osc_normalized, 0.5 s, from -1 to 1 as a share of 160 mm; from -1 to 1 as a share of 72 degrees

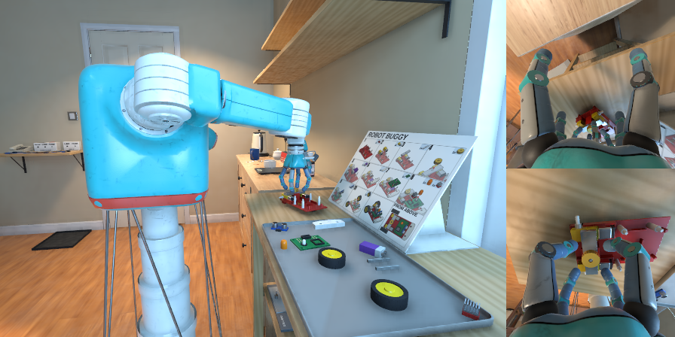R 468 104 872, 0 0 -100, -63 -77 0, 52, tips 0 -33 123, 33 0 123, 0 33 123, -33 0 123. L 551 258 913, 0 0 -100, 96 27 0, 126, tips 0 73 123, 72 0 123, 0 -73 123, -72 0 123. Base. Camera 63 -761 1111, 27 95 -17, 96 -27 -1

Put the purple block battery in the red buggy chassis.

[0.009, -0.033, 0.145, 0.000, 0.001, -0.056, 0.17, 0.000, 0.000, 0.000, 0.000, 0.000, 0.000, 0.000, 0.000, 0.000, 0.000, 0.000, 0.000, 0.000, 0.000, 0.000, 0.000, 0.000, 0.000, -1.00, 0.000, 0.000, 0.000, 0.000, 0.000, 0.000, 0.000, 0.000, 0.000, 0.000, 0.000, 0.000, 0.000, 0.000, 0.000]
